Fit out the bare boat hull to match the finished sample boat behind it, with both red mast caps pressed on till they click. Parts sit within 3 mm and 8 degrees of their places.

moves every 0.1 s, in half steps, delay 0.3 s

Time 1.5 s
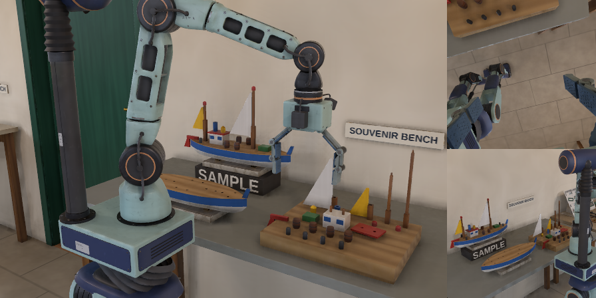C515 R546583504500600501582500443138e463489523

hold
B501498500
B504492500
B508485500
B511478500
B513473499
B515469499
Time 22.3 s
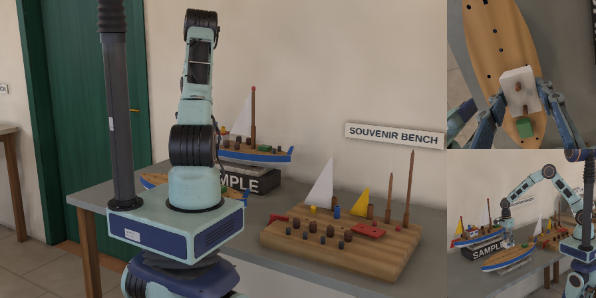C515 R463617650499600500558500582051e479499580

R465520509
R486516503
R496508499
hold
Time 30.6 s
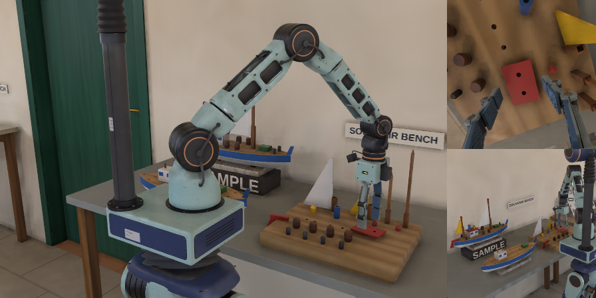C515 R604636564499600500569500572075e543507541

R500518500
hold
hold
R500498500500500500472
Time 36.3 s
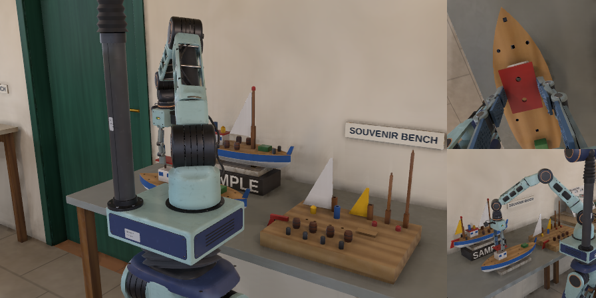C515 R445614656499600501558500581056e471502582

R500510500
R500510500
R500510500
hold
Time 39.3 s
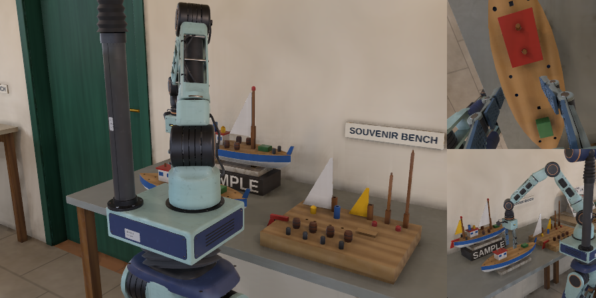C515 R463616636499600501558500582068e480490566

R578506425498500499495
R582506424
R582506424498500500496
R582506424
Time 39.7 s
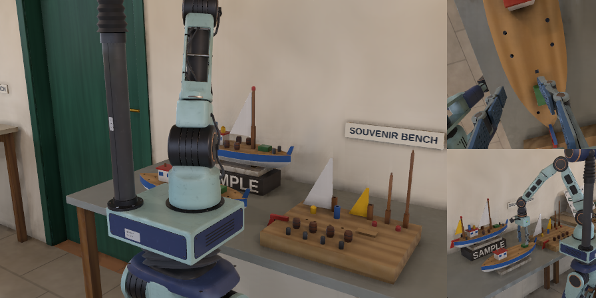C515 R480617619499600501558500582059e485484554

R582506426498500499495
R583508428
R583508430500500498496
R585508429
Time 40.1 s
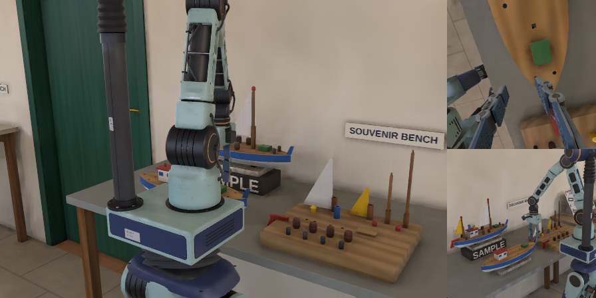C515 R498618602498600501558500582050e489481544

R585508429498500499495
R585508429
R586508431500500498496
R586508433
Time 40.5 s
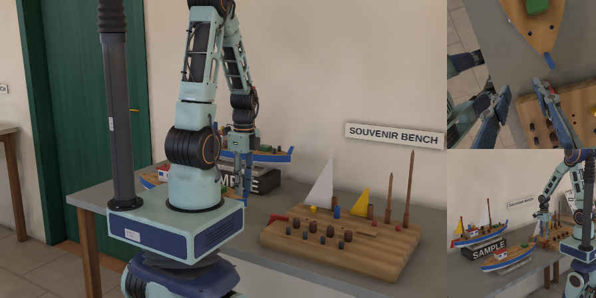C515 R517620587498600501558500582040e492480539

R586510433
R588510432498500499497
R586512433e540512504
R589514436
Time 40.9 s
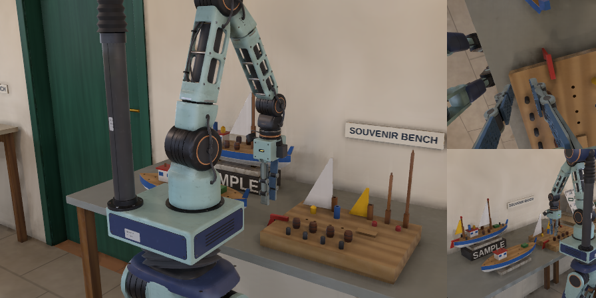C515 R535622571498600501558500582033e499481536

R592516438
R590518438
R588520439
R585526444
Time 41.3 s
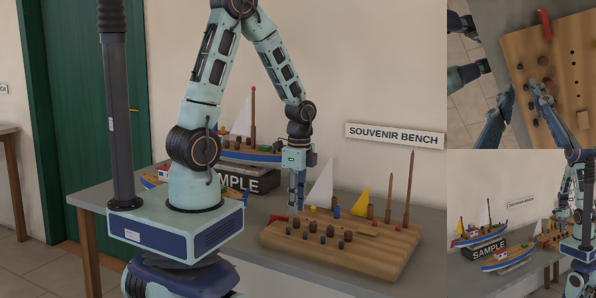C515 R554624557498600501558500582030e510484536

R577532454
R552536470
R525534485
R509522496
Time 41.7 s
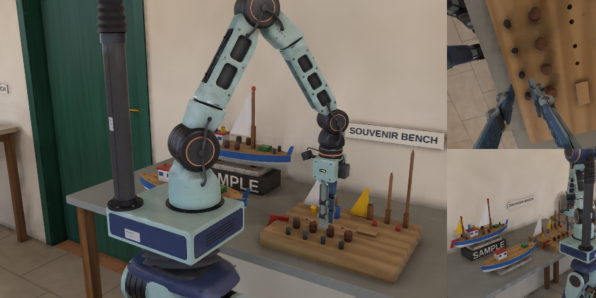C515 R573630544498600501558501582030e524490534

hold
R500502502
hold
hold
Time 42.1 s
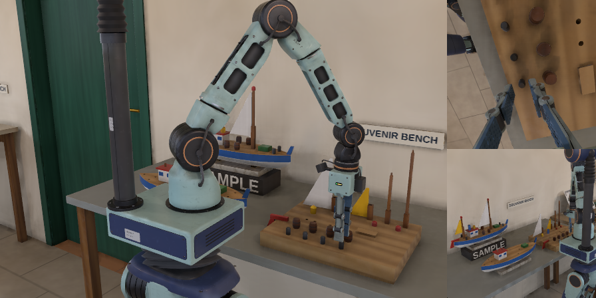C515 R579635541499600500558500582030e529493534

hold
R500512500
R500526500500498500500
R500530500
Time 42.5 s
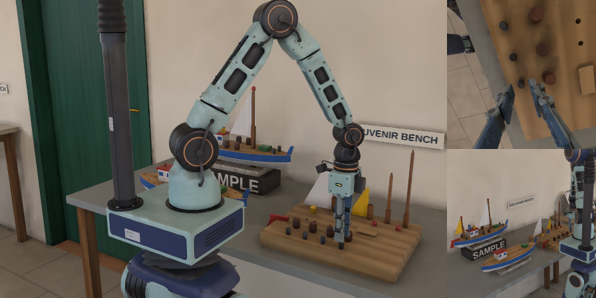C515 R579636541499600500558500582030e529494534

R500526500
R500516500
hold
hold
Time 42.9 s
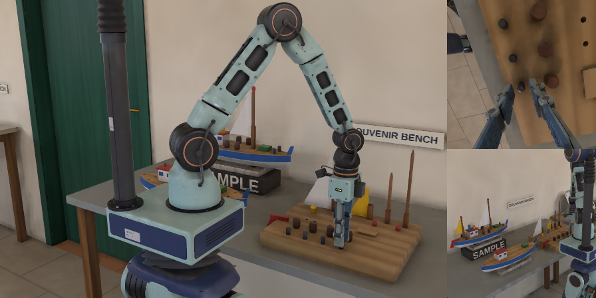C515 R579641541499600500557501582030e533497535

R498498500500500500477
hold
R500500500
hold
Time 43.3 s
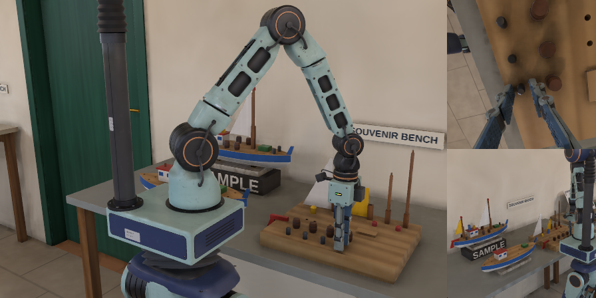C515 R579642541499600500557500582030e534497535

hold
hold
hold
hold
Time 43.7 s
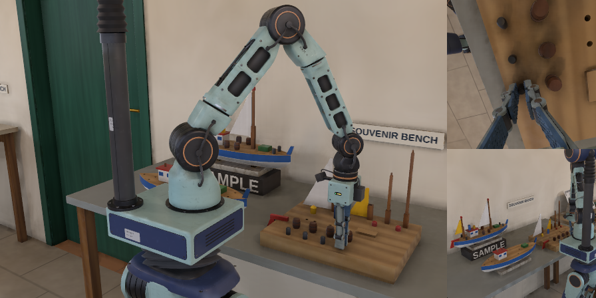C515 R578642541499600500557500582013e534497535

R500484500
R499466502
R488450509
R476444520
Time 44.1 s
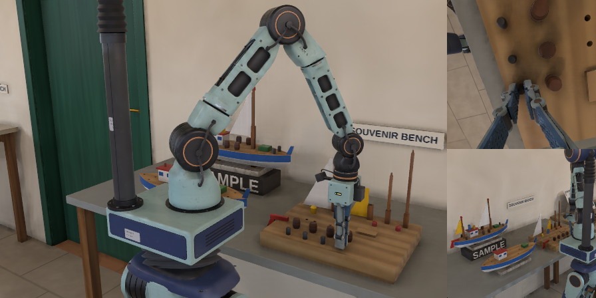C515 R579641541499600500557500582012e533496535

R456444540
R440452556e431468520
R431460569
R425470572
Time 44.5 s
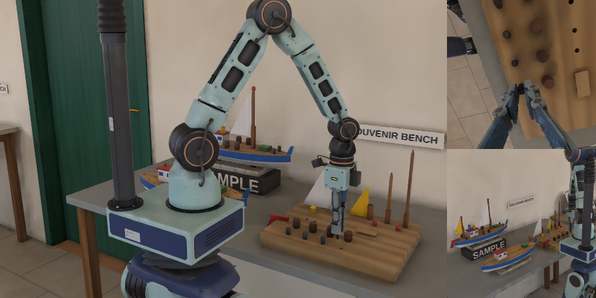C515 R573629546499600500557500582012e522489535

R423476569
R421478570
R421478571
R421480571
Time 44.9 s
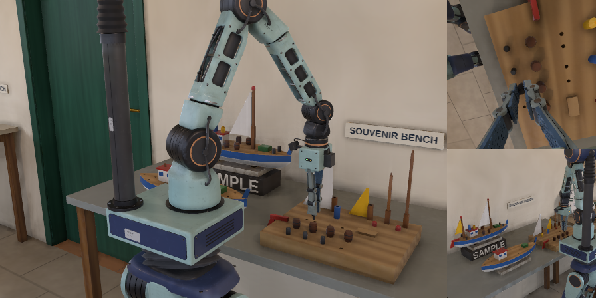C515 R557622561500600500557500582012e507484538

R423480571
R423482571
R422484573
R423486573
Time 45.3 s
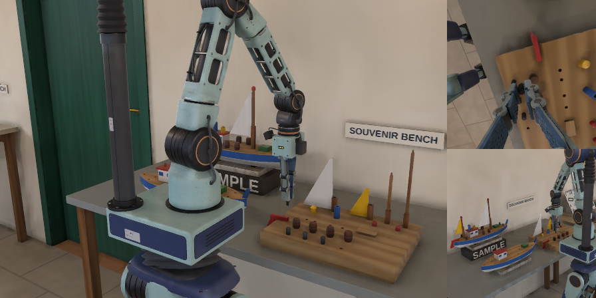C515 R540617576500600500557500582012e497481538

R423486573
R423486571
R421486571
R423486573
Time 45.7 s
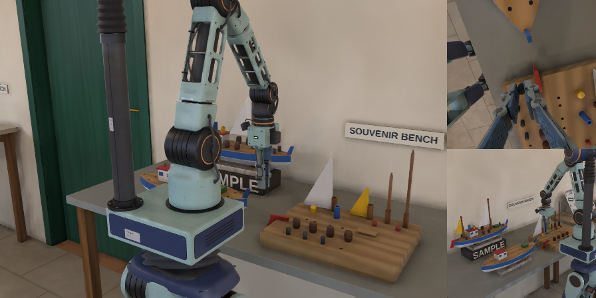C515 R523614592500600500557500582012e492480540

R422488573
R421488571
R421490571
R421492571
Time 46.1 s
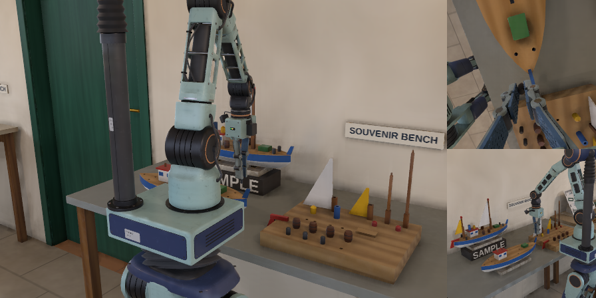C515 R506611608499600500557501582012e489482546

R420492574
R420492574
R422492573
R420492574
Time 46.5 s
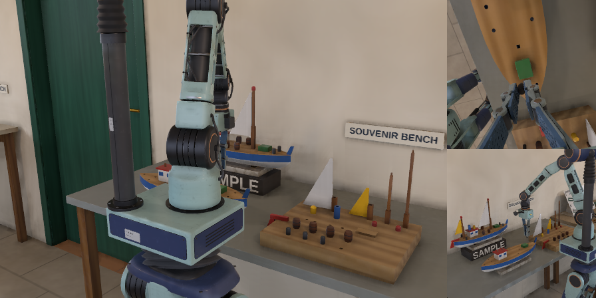C515 R489609624499600500557501582012e487485555

R420494574
R420494574
R421498571e464534554
R423500571
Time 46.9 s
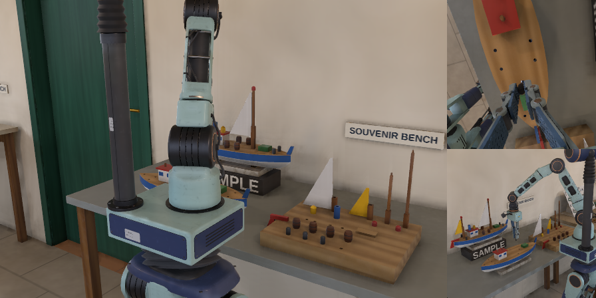C515 R471607640499600500557501582012e482490567

R423504571
R422506573
R422516575
R425526572
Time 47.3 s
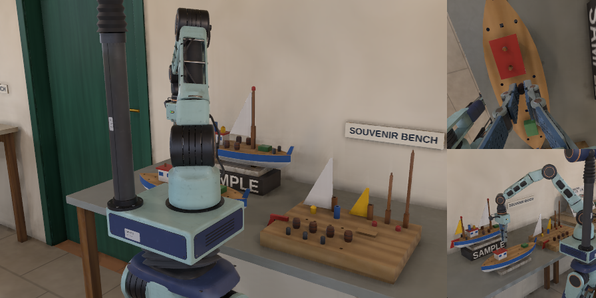C515 R454607656499600499557501582012e475499579

R437544561
R452554545
R473554525
R490542511
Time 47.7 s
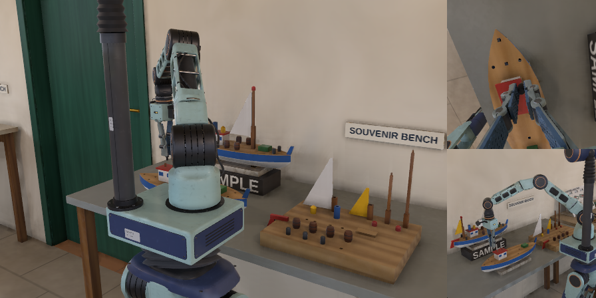C515 R439612671499600499557501582012e466515592

R500526500
R502512500
R500502500
R500500500
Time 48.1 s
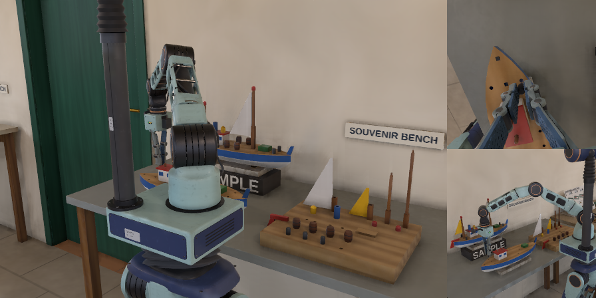C515 R435622674499600500557501582012e464521596

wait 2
R500508500
R498516500
R498518499
R500512498
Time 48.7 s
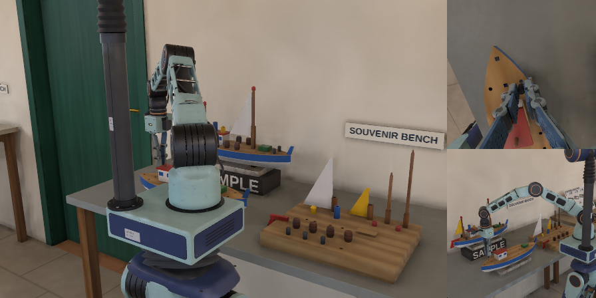C515 R435623674499600500557500582012e464522596

R502510500
R500510500
R500510500
R500510500
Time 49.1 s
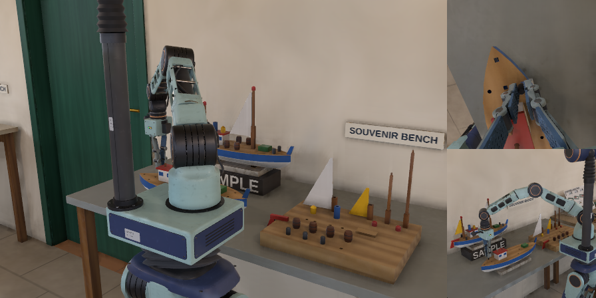C515 R435626674499600500557500582012e463523597

hold
hold
hold
hold
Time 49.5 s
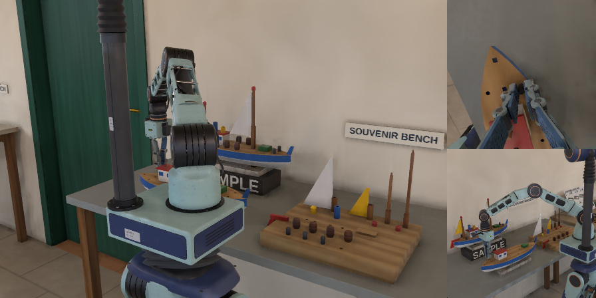C515 R435628674499600500557501582012e463524598

hold
R500510500
R500518500
R500514500
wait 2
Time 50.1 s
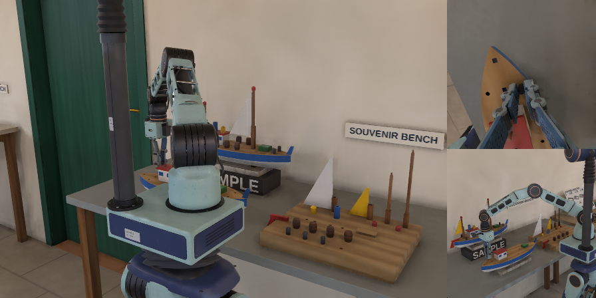C515 R435629674499600500557500582012e463524598

R500504500500500500515
hold
R500502500
hold
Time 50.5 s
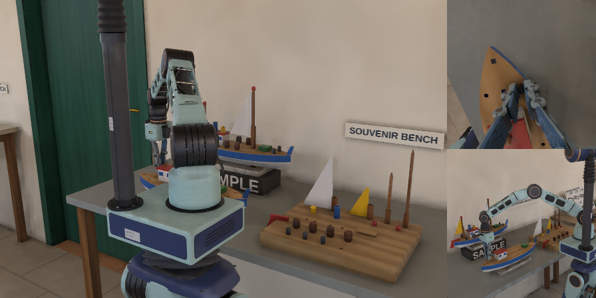C515 R435630674499600501557500582014e463524598

hold
hold
hold
hold
R500480500
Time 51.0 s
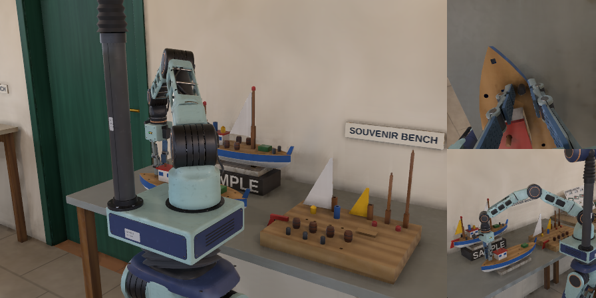C515 R435630674499600500557500582028e463525598

R502458500
R508430492
R516416483
R535416466
R555432449
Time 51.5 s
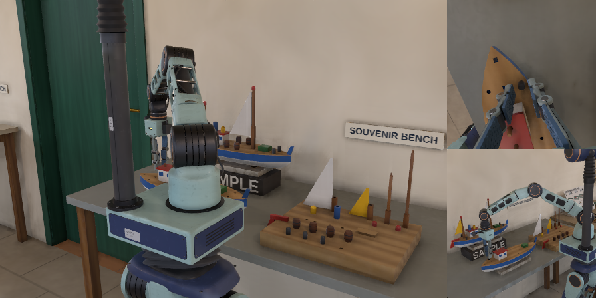C515 R435622673499600501557500582028e464520596

R570454435
R577474427
R578490425
R582498424
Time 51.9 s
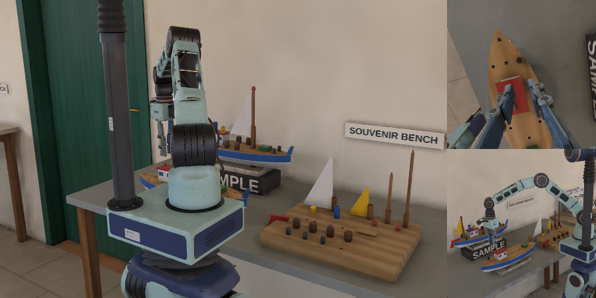C515 R446607663499600501557500582028e471504584

R584502423
R582504424
R584508423
R582510424498500499504
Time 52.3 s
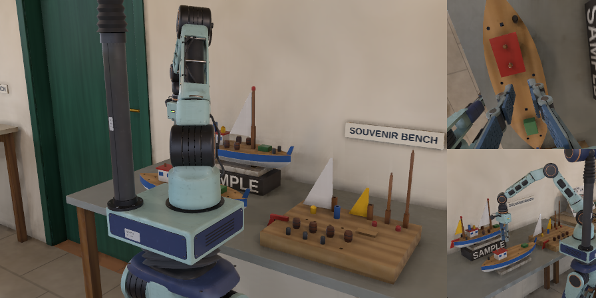C515 R464606647498600501557500582028e480493571

R582512424
R582514424
R580514424
R580516424498500499497
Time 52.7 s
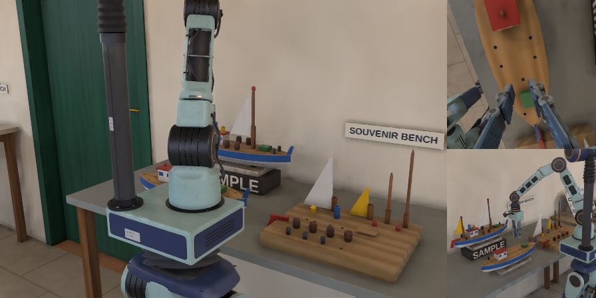C515 R482608630499600501557500582032e485486558

R580518426
R582520426
R582520424
R580520424
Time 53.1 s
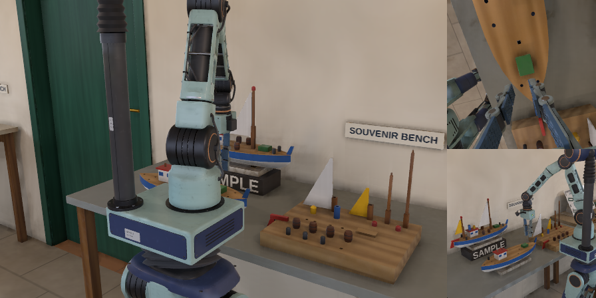C515 R499612613499600501557500582029e489482549

R578520425
R580522424500500500504
R580522424
R580522424
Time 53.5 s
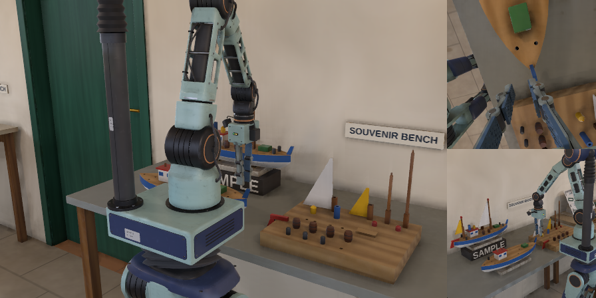C515 R517616597499600501557500582029e493481543

R578522427498500499497
R580522426
R580522426e533510500
R580522424
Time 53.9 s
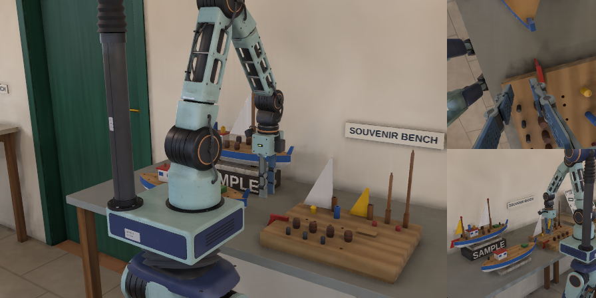C515 R534621580498600501557500582030e499481540

R580524426
R581526428
R577530429
R570532435
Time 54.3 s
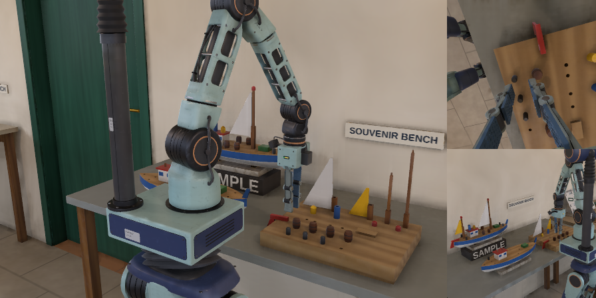C515 R552626564498600501557501582030e508484539

R550532454
R528528472
R510518489
R503508497
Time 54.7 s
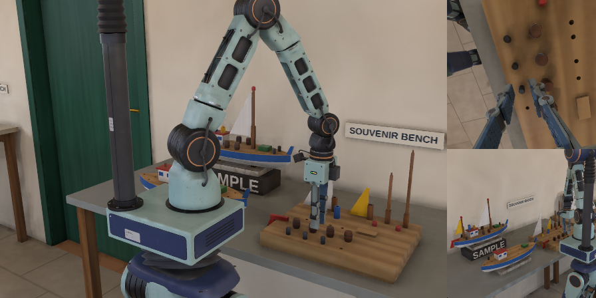C515 R566633551498600501557501582030e521489537

hold
R498502500
hold
hold
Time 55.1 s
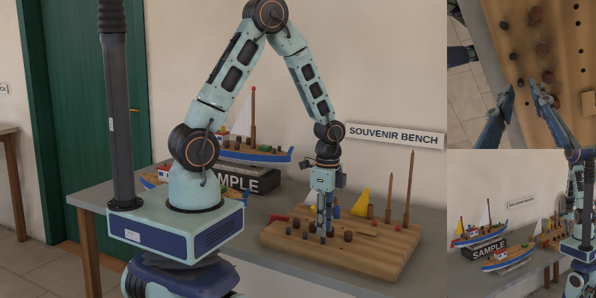C515 R568635549499600500557501582030e523491537

hold
R498512499502502500500
R498524499
R498530499
R498528500
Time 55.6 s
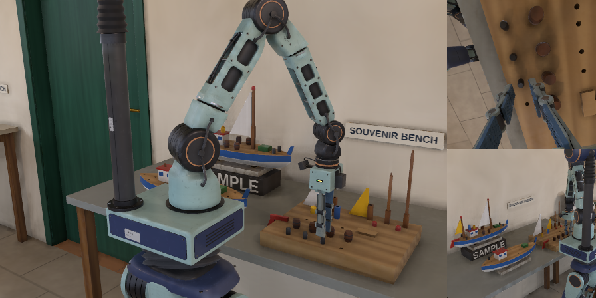C515 R567636549499600500557500582030e524491537

R498516500
R500506500
hold
R500500502500500500477
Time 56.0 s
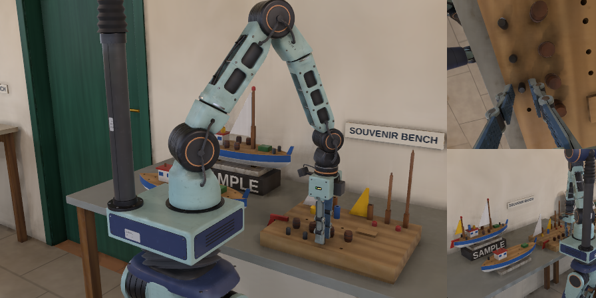C515 R567642549499600501558500582030e528494538

hold
R500500500
hold
hold
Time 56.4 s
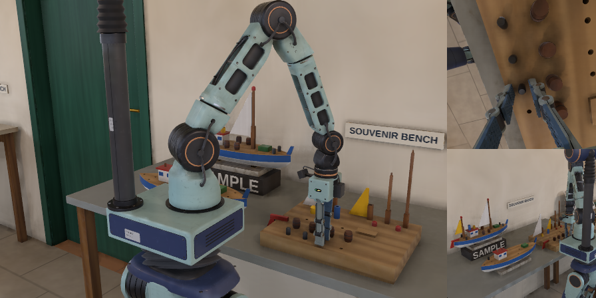C515 R567642549499600501558500582025e528494538

hold
hold
hold
R500482500
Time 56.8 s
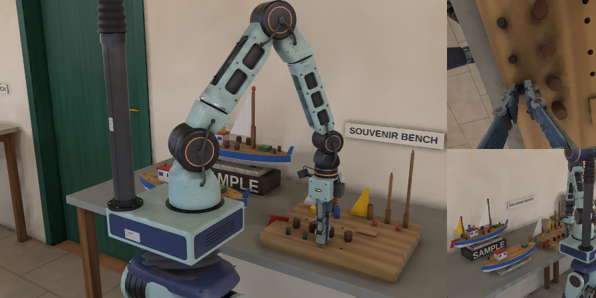C515 R567642549499600501558500582012e528494538

R498462500
R487448507
R472444519
R447446536
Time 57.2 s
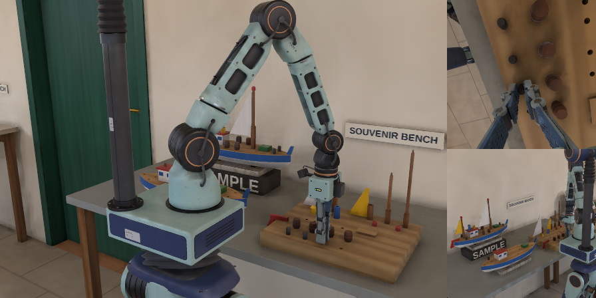C515 R567639549499600501558500582012e525492537

R426452550
R416464558
R412472561
R410478562
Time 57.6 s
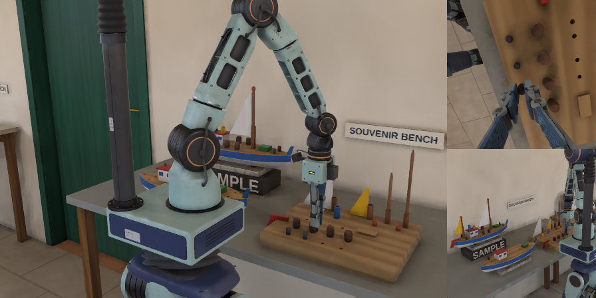C515 R559628555500600501558500582012e510484536

R408480560
R409482558
R408484560
R408486560
